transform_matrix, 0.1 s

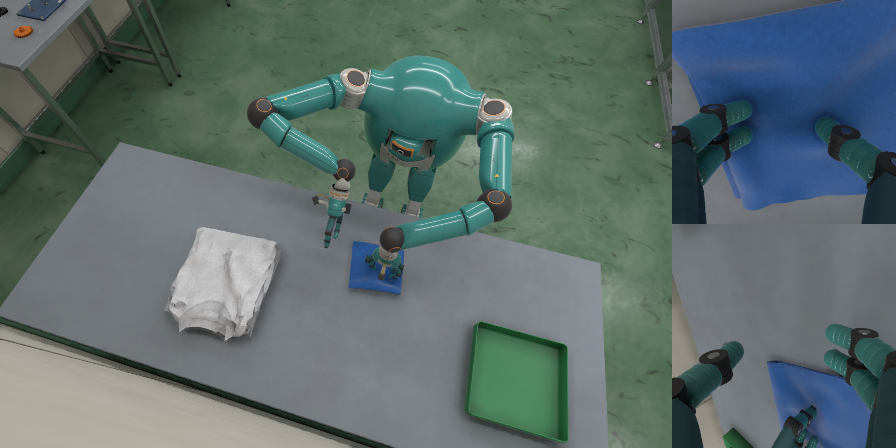R 528 -173 98, 64 0 -77, -77 0 -64, 64, tips 0 -41 145, 12 40 147, -12 40 147. L 553 23 19, 0 1 -100, -7 -100 -1, 50, tips 0 34 145, 12 -33 147, -12 -33 147. Base. Camera 1048 -6 1218, -45 -13 -88, -29 96 1
right matrix: 0.002 -0.766 0.642 0.528 -1.000 -0.002 0.001 -0.173 0.000 -0.642 -0.766 0.098; gripper: 0.064; thumb: 0.000 -0.041 0.145; index: 0.012 0.040 0.147; middle: -0.012 0.040 0.147
left matrix: 0.998 -0.069 0.000 0.553 -0.069 -0.998 0.006 0.023 0.000 -0.006 -1.000 0.019; gripper: 0.050; thumb: 0.000 0.034 0.145; index: 0.012 -0.033 0.147; middle: -0.012 -0.033 0.147
base: 0.000 0.000 0.000

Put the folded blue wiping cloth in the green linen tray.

right matrix: 0.002 -0.767 0.642 0.528 -1.000 -0.002 0.001 -0.173 0.001 -0.642 -0.767 0.097
left matrix: 0.998 -0.068 -0.003 0.552 -0.068 -0.998 0.002 0.022 -0.003 -0.002 -1.000 0.018; gripper: 0.051
base: -0.009 0.000 0.000
